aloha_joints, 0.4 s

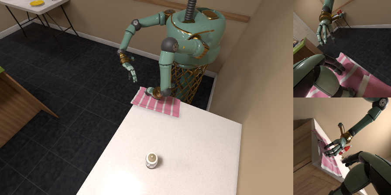R joints 86 14 56 61 18 -47 -128, 426 63 41, 7 56 -82, -21 82 54, 81, tips 12 -10 103, 18 89 104, 3 90 105. L joints 120 8 -29 109 84 -62 -150, 340 215 14, -13 -13 -98, -58 82 -3, 43, tips 13 -12 105, 18 -67 105, 4 -67 105. Torso joints 749. Camera 539 676 714, -19 -54 -82, -94 33 0
[2.095, 0.142, -0.507, 1.910, 1.463, -1.074, -2.614, 0.53, 0.013, -0.012, 0.105, 0.018, -0.067, 0.105, 0.004, -0.067, 0.105, 1.496, 0.250, 0.979, 1.066, 0.308, -0.816, -2.226, 1.00, 0.012, -0.010, 0.103, 0.018, 0.089, 0.104, 0.003, 0.090, 0.105, 0.749]

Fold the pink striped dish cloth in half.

[2.258, 0.185, -0.639, 2.045, 1.414, -1.082, -2.628, 0.84, 0.013, 0.001, 0.105, 0.018, -0.080, 0.105, 0.004, -0.080, 0.105, 1.499, 0.253, 0.980, 1.078, 0.308, -0.809, -2.228, 1.00, 0.013, -0.010, 0.103, 0.018, 0.089, 0.105, 0.003, 0.090, 0.105, 0.749]
